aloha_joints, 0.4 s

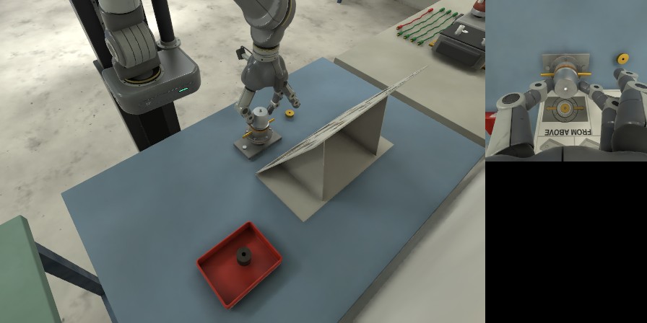R joints -6 9 22 116 -22 66 -78, 457 197 128, 0 0 -100, 0 100 0, 46, tips 0 -36 176, 30 94 176, 0 33 178, -30 108 170. Torso joints 668. Camera 878 -164 631, -49 35 -80, 57 82 1
[-0.105, 0.154, 0.386, 2.020, -0.384, 1.149, -1.359, 0.30, 0.000, -0.036, 0.176, 0.030, 0.094, 0.176, 0.000, 0.033, 0.178, -0.030, 0.108, 0.170, 0.668]

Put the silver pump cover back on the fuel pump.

[-0.105, 0.161, 0.385, 2.025, -0.382, 1.134, -1.352, 0.20, 0.000, -0.027, 0.174, 0.030, 0.094, 0.176, 0.000, 0.021, 0.175, -0.030, 0.108, 0.170, 0.668]
